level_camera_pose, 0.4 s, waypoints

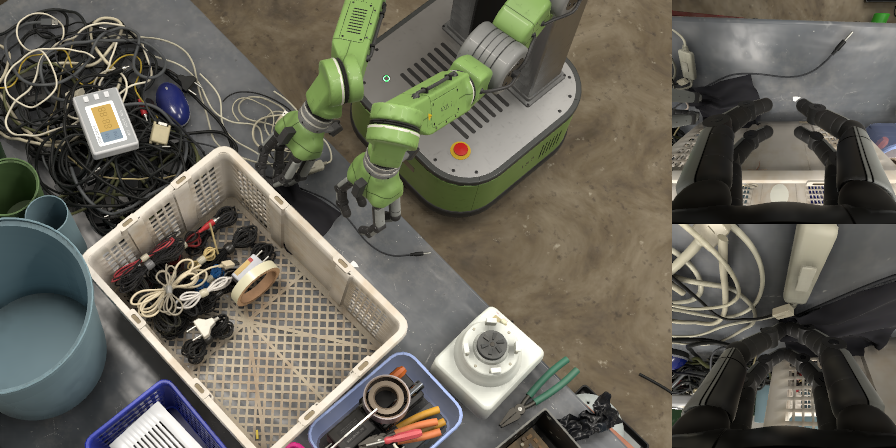R -97 1768 886, -49 81 -32, 54 0 -84, 0, tips 18 -2 148, 18 8 149, -18 6 149, -18 -6 149. L 65 1678 769, -16 98 -14, 66 0 -75, 26, tips 18 21 147, 18 -21 146, -18 -21 146, -18 21 146. Camera 1795, 1 91 41, 100 -1 0
R476942471451581468554500416000t500500500i500500500m500500500r500500500 L516920442484598486566500425026t500500500i500500500m500500500r500500500

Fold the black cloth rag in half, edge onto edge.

R476939471451581468554500416000t500518489i500474484m500471483r500528483 Li500499501m500499501r500501501
